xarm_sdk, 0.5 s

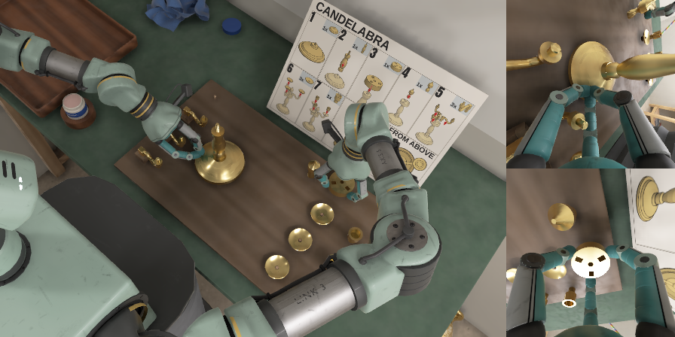R 587 -189 52, 0 0 -100, 67 -74 0, 52, tips 0 -34 146, 29 17 146, -30 17 146. L 439 115 43, 24 -68 -69, 22 -66 72, 0, tips 0 5 146, 5 -3 146, -5 -4 146. Base. Camera 73 -321 1011, 38 28 -88, 64 -77 3
right.set_servo_cartesian([586.7, -189.0, 51.5, -179.9, -0.1, 42.2])
right.set_gripper_position(310)
right.move_thumb(0.0, -33.6, 146.1)
right.move_index(29.2, 17.0, 146.2)
right.move_middle(-29.8, 17.3, 146.4)
left.set_servo_cartesian([439.4, 114.9, 43.4, 133.8, -0.1, 18.9])
left.set_gripper_position(0)
left.move_thumb(0.0, 4.6, 145.6)
left.move_index(5.2, -3.5, 145.6)
left.move_middle(-4.9, -3.9, 145.6)
base.move(0.0, 0.0, 0.0)

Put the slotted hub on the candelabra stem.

right.set_servo_cartesian([582.0, -176.8, 87.3, -179.8, 0.0, 45.4])
right.set_gripper_position(223)
right.move_thumb(0.0, -18.0, 141.2)
right.move_index(10.0, 6.0, 138.6)
right.move_middle(-10.9, 6.0, 139.2)
left.set_servo_cartesian([439.5, 114.5, 42.1, 133.9, -0.1, 18.9])
left.set_gripper_position(260)
left.move_thumb(0.0, -23.8, 123.5)
left.move_index(-28.7, 16.2, 111.4)
left.move_middle(28.9, 16.1, 111.4)
base.move(-0.1, 0.1, 0.0)
